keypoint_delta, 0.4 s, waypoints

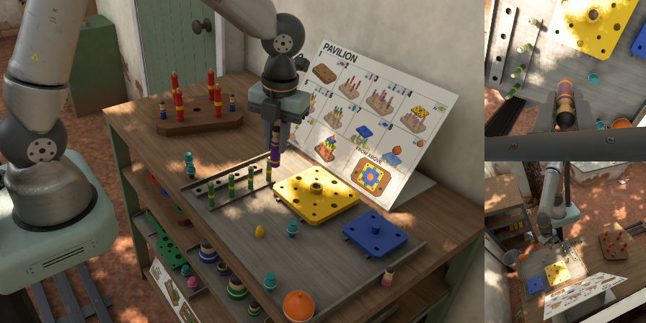R 71 468 705, 0 100 -1, 87 0 -49, 20. Base. Camera 1533, 0 59 81, 100 0 0

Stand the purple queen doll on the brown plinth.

R430492646510500506490500495 B500500500
